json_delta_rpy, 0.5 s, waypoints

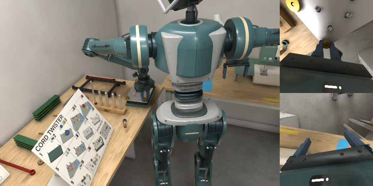R 273 -332 166, 0 0 -100, 0 100 0, 110. L 254 201 65, -1 0 -100, 41 -91 0, 24. Base. Camera -903 210 869, 84 2 -55, -3 -100 -7

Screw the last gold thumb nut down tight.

{"right": {"position": {"x": 0.2, "y": 0.1, "z": 0.1}}, "left": {"position": {"x": 1.3, "y": 0.7, "z": -0.1}, "rotation": {"roll": -0.1, "pitch": 0.0, "yaw": -53.8}, "grip": 0.19}, "base": {"forward": 0.1, "left": 0.0, "turn_left": 0.0}}
